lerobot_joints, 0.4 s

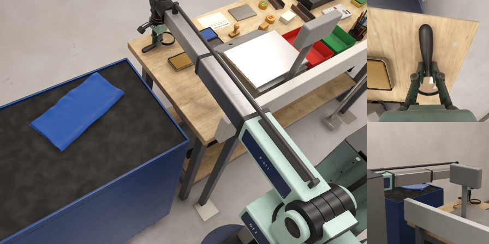R joints 96 87 262 254 0 -87 -106, -48 -969 29, 0 0 -100, 18 -98 0, 17. Torso joints 705. Base. Camera 580 -17 1117, -38 -40 -83, -83 54 12
{"j1.pos": 95.8, "j2.pos": 86.6, "j3.pos": 261.7, "j4.pos": 254.1, "j5.pos": 0.0, "j6.pos": -86.6, "j7.pos": -106.0, "grip.pos": 18, "t1.pos": 704.7, "forward.pos": 0.0, "left.pos": 0.0, "turn_left.pos": 0.0}

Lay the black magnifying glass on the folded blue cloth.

{"j1.pos": 95.8, "j2.pos": 87.8, "j3.pos": 260.6, "j4.pos": 253.1, "j5.pos": 0.0, "j6.pos": -87.8, "j7.pos": -106.0, "grip.pos": 0, "t1.pos": 704.7, "forward.pos": 0.1, "left.pos": 0.0, "turn_left.pos": 0.0}
